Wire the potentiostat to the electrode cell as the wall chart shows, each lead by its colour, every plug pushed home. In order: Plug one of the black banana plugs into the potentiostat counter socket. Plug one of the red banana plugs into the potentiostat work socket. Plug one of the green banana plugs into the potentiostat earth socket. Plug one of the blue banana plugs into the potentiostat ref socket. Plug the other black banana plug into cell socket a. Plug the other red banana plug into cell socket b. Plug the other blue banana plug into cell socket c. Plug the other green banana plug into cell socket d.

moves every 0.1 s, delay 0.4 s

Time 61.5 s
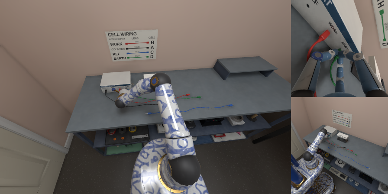C550 R460667412500544590586455522003t500488646i503502642m489509647e516584341

hold
R500501504
R500501505
R501502508
R501503511
R500503513t499516491m520483485
R500503515i489493492m521486486
Rt500517491i488493491m522485485
Rt500517491i488492491m522485484
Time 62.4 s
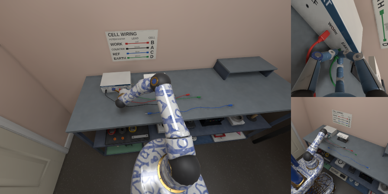C550 R460667413499544590586455522003t500488646i502502642m489508647e516584341

Rt500518490i487492490m523484483
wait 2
R501503507t500509496i493496496m512491493
R500502504t500499500i500500501m500499500
R500501502i501500500m499500500
R500500501t500498500i502501500m499500500
R500499500t500498500i503501500m498500500
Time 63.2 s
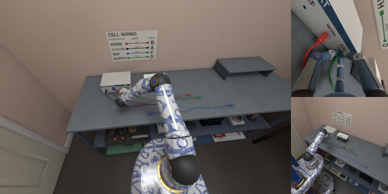C550 R459667415499543590586455522002t500489646i502502641m490509646e516585342

R500497499t500498500i503502501m498501500e503501501
R501492496t500493500i510505503m494502500
R503485491t500494500i511506504m493501499
R510477480499498499500i510506503m496500499
R519474470498495498500i507504503m498499500
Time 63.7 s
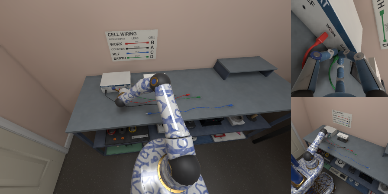C550 R459667414500544590586455522006t500486646i503502641m488511647e516584341

R528477467495488497500
R532484469492482495500
R534490472491478494500
R533493475491476494500i501500500e550467470
R532495477491474495500
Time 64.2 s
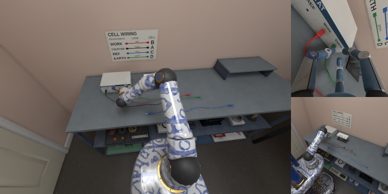C550 R462659408498544590585454525023t500479646i514509645m482511646e522574337

R531496479492473496500
R531497480493472497500
R531498481494472498500
R531498482495471499500
R531499482497471500500
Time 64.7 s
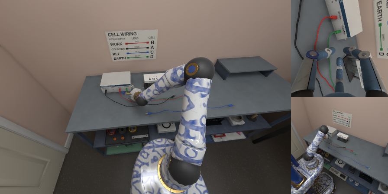C550 R479653391469559575562453563026t500479646i518510647m482511647e547555322

R532500483498471501500
R533501483498471502500
R534503482499472503500
R534506481500473505500
R536509480500474506500e531545490
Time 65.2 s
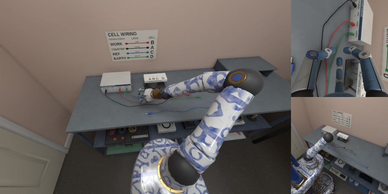C550 R494653379441567545521459589026t500479646i518510647m482511647e577559309

R537514479500475506500e524542492
R535523479500481505500
R532530481499487503500
R520528488499493501500
R509522495
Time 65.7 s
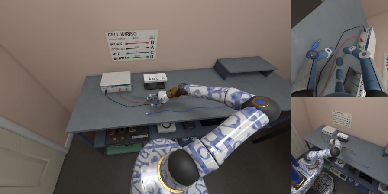C550 R512655367423564510478459589026t500479646i518510647m482511647e601582300

R502512498
R500504499500500500500
hold
hold
hold
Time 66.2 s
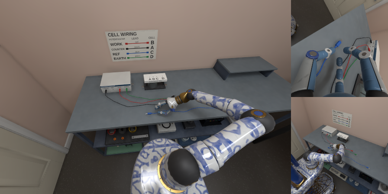C550 R524668358420559494463458583026t500479646i518510647m482511647e608597297

R496501500
R491503500
R483505499
R477508498
R475511498
